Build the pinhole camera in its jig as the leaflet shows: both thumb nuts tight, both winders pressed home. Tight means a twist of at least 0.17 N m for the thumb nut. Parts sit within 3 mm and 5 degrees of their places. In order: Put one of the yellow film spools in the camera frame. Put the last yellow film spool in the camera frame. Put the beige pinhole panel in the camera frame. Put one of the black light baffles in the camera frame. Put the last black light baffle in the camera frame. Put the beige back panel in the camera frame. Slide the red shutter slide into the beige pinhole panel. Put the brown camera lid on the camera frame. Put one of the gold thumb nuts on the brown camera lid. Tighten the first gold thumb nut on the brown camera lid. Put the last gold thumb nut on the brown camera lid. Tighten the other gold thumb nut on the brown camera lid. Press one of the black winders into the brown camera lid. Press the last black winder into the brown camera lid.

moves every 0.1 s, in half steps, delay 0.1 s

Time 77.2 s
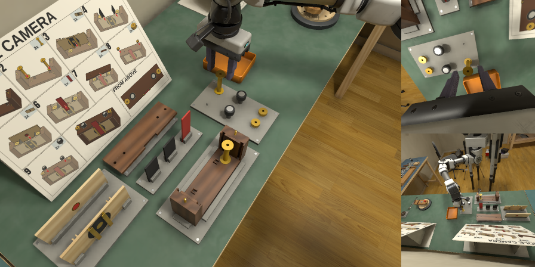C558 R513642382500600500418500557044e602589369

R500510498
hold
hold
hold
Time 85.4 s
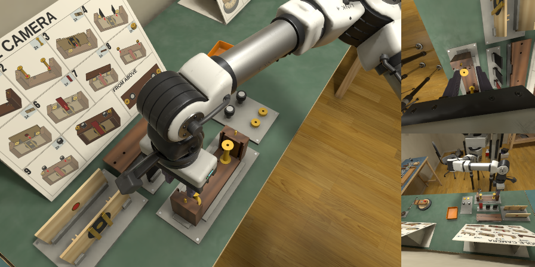C558 R489630302500600500418500557036e563576354

R420502476
R410504474500500500495
R405504472
R407504472
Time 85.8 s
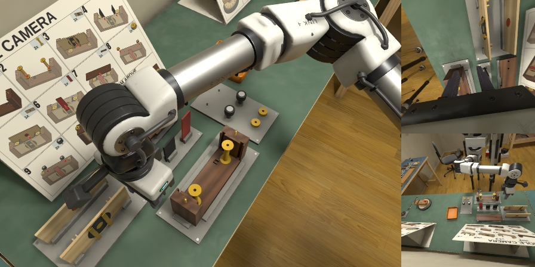C558 R474630298501600500418501557038e552578347

R418504475
R428506477
R441510484
R452516486
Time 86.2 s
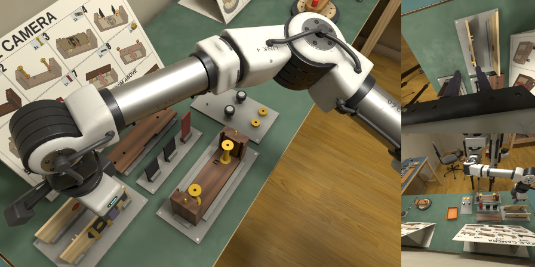C558 R456632292501600500418501557034e536581333

R471528492500502502503
R485538496
R496534501500500502500
R498524500500500502495
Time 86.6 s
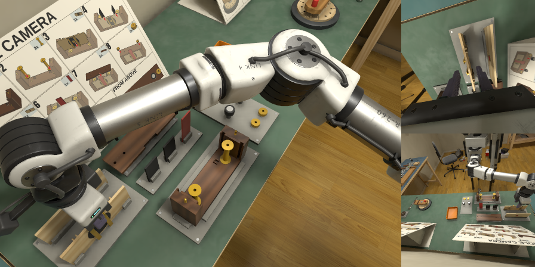C558 R452637291501600500418500557037e533584330

R500512500500500500500
hold
R500500500500500500505
hold
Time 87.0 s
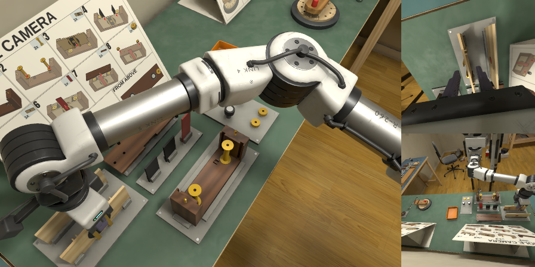C558 R452640291500600500418500557033e533585331

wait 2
R500506502
R500514502
R500524502
R500530500
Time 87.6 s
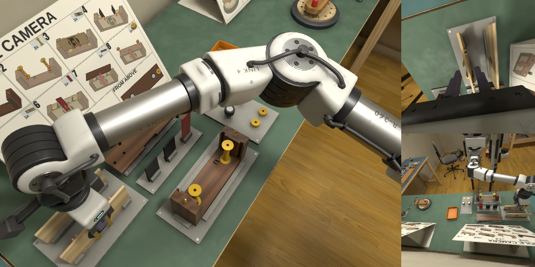C558 R452641291500600500418500557032e533586331

R500528500
R500520500
R500510500500498500500
hold
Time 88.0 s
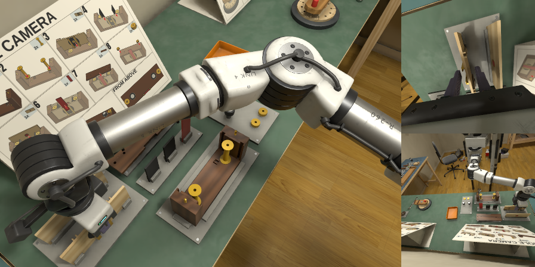C558 R452646291500600500418500557032e533588332

hold
hold
R500500500500500500468
hold
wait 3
